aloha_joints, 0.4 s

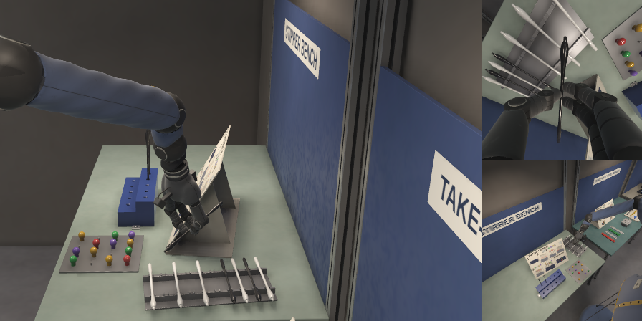R joints 89 71 -110 110 -49 -6 9, 705 -443 159, 27 24 -93, -45 89 10, 0, tips 0 -12 176, 15 10 178, -15 10 178. Torso joints 912. Base. Camera 267 -1819 866, 36 87 -34, 93 -37 3
[1.547, 1.246, -1.927, 1.917, -0.847, -0.101, 0.149, 0.00, 0.000, -0.012, 0.176, 0.015, 0.010, 0.178, -0.015, 0.010, 0.178, 0.912, 0.000, 0.000, 0.000]

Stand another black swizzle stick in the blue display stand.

[1.487, 1.348, -1.900, 2.107, -0.596, -0.170, 0.714, 0.00, 0.000, 0.004, 0.169, 0.015, -0.002, 0.173, -0.015, -0.003, 0.173, 0.911, 0.000, 0.000, -0.001]
